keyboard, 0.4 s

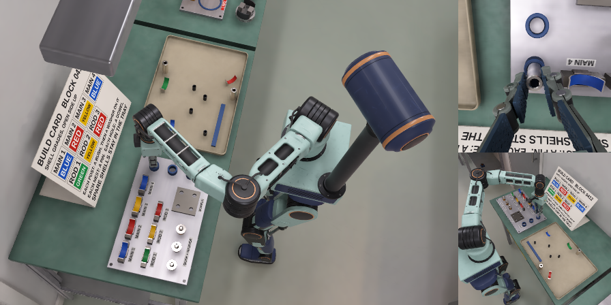R -100 1551 686, 1 100 0, 12 0 -99, 21. Base. Camera 1641, 9 90 42, 100 -10 0

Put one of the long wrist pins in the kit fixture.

> a1 f8 x21
